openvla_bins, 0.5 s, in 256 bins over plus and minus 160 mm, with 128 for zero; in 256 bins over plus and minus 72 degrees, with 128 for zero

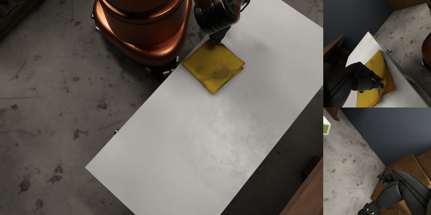R -500 -392 1136, 4 27 96, -66 73 -18, 81, tips 13 -10 103, 18 89 104, 3 90 105, -11 90 102. L 208 -265 1306, 4 28 96, 53 -82 21, 0, tips 8 -35 105, 14 -44 106, 6 -38 53, -8 -36 47. Camera 1678, -3 -27 -96

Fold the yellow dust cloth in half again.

128 128 128 128 128 128 255 128 128 128 128 128 128 128 128 128 128 128 128 118 144 112 127 127 127 1 128 128 128 128 128 128 128 128 128 128 128 128
